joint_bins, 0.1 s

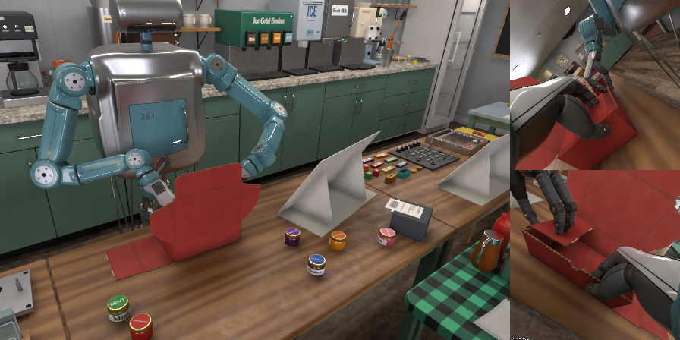R joints 10 26 -55 126 -8 -74 66, 332 -43 47, 1 26 -96, 100 4 2, 0, tips 15 39 124, 20 51 125, 4 51 125. L joints 34 50 -57 105 -72 44 106, 367 98 83, 4 -41 -91, 1 91 -41, 49, tips 15 -16 124, 21 -79 125, 4 -81 125. Torso joints 339. Base. Camera 1282 -382 706, -74 51 -44, 55 83 4

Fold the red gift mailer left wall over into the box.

128 128 128 128 128 128 128 0 128 128 128 128 128 128 128 128 128 128 128 128 128 128 128 128 160 128 128 128 128 127 128 128 128 128 128 128 128 128
